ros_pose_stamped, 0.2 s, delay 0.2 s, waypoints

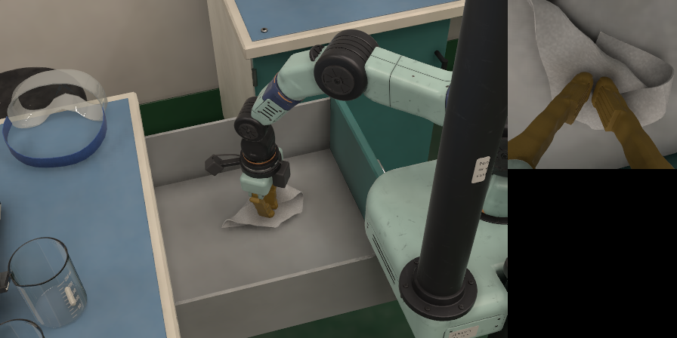R 311 266 17, 7 -5 -100, 82 -57 8, 3. Camera -449 408 889, 70 -11 -71, -23 -97 -7
pose: {position: {x: 0.3111, y: 0.2659, z: 0.0168}, orientation: {x: 0.886, y: 0.461, z: 0.019, w: 0.037}}
gripper: {position: 0.0025}

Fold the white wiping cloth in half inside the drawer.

pose: {position: {x: 0.3169, y: 0.2619, z: 0.0163}, orientation: {x: 0.885, y: 0.463, z: 0.018, w: 0.040}}
gripper: {position: 0.0240}
